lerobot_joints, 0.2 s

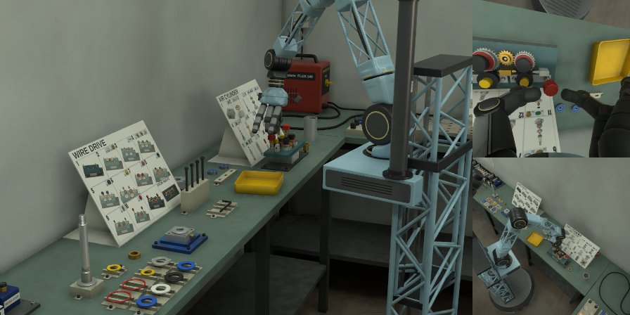R joints 12 21 -6 118 17 49 -135, 575 -107 134, -5 21 -98, -26 94 21, 34, tips 0 -30 158, 30 124 157, 0 27 160, -30 124 157. Torso joints 480. Base. Camera -812 2098 809, 55 -78 -28, -82 -57 -1
{"j1.pos": 12.1, "j2.pos": 20.6, "j3.pos": -6.2, "j4.pos": 118.1, "j5.pos": 17.0, "j6.pos": 48.9, "j7.pos": -135.4, "grip.pos": 22, "thumb_x.pos": 0.0, "thumb_y.pos": -29.8, "thumb_z.pos": 157.9, "index_x.pos": 30.3, "index_y.pos": 124.3, "index_z.pos": 157.0, "middle_x.pos": 0.0, "middle_y.pos": 27.2, "middle_z.pos": 160.3, "ring_x.pos": -30.3, "ring_y.pos": 124.3, "ring_z.pos": 157.2, "t1.pos": 479.6, "forward.pos": 0.0, "left.pos": 0.0, "turn_left.pos": 0.0}

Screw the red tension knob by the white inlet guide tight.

{"j1.pos": 12.9, "j2.pos": 22.7, "j3.pos": -2.7, "j4.pos": 115.3, "j5.pos": 9.6, "j6.pos": 52.8, "j7.pos": -154.4, "grip.pos": 22, "thumb_x.pos": 0.0, "thumb_y.pos": -30.0, "thumb_z.pos": 158.0, "index_x.pos": 30.3, "index_y.pos": 124.0, "index_z.pos": 157.3, "middle_x.pos": 0.0, "middle_y.pos": 27.2, "middle_z.pos": 160.4, "ring_x.pos": -30.3, "ring_y.pos": 123.6, "ring_z.pos": 157.6, "t1.pos": 479.3, "forward.pos": 0.0, "left.pos": -0.2, "turn_left.pos": 0.0}
